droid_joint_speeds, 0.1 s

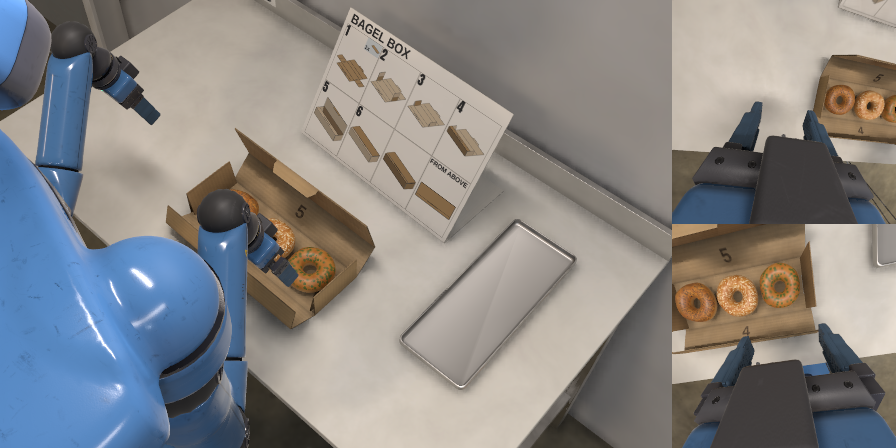R joints -42 5 112 -14 -101 38, 428 29 160, 34 -1 -94, -1 -100 0, 94. L joints 36 13 109 17 -105 -30, 493 438 208, 38 -7 -92, -3 -100 6, 60. Torso joints 778. Base. Camera -81 -586 1356, 44 39 -81, 67 -74 0

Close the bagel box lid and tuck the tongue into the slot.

[-0.18, -0.09, -0.06, -0.17, 0.23, -0.48, 0.22, -0.48, 0.11, -0.16, -0.28, 0.02, 0.35, 0.27, 0.000, 0.000, 0.000, 0.00]
